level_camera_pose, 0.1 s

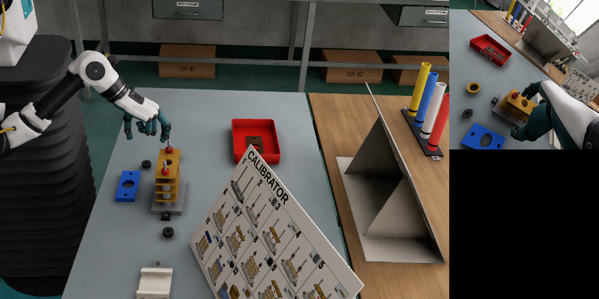R -183 699 1026, 1 100 0, 100 -1 -2, 70, tips 15 4 124, 24 89 126, 7 90 125, -10 41 66, -21 39 60. Base. Camera 1683, 2 58 81, 100 -3 0
R454675507501600500600499498070t500500500i500500500m500500500r500500500l500500500 B500500500

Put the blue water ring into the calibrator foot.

R448682508500600500600500498071t500499500i500501500l499500500
